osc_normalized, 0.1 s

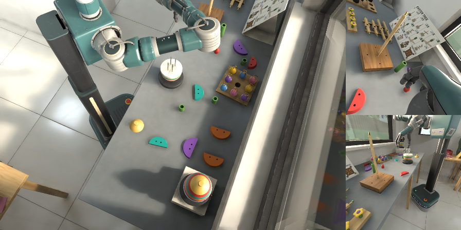R 494 16 1015, 5 -2 -100, 98 -18 5, 63, tips 14 8 124, 24 85 125, 6 86 125, -10 40 66, -21 39 60. Base. Camera -86 -751 2061, 23 30 -93, 85 -52 4

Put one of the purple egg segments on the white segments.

[0.030, -0.020, -0.013, 0.000, 0.000, 0.000, -0.36, 0.006, -0.012, 0.000, 0.000, 0.008, 0.000, 0.000, 0.013, 0.000, 0.000, 0.000, 0.000, 0.000, 0.000, 0.000, 0.000, 0.000, 0.000]
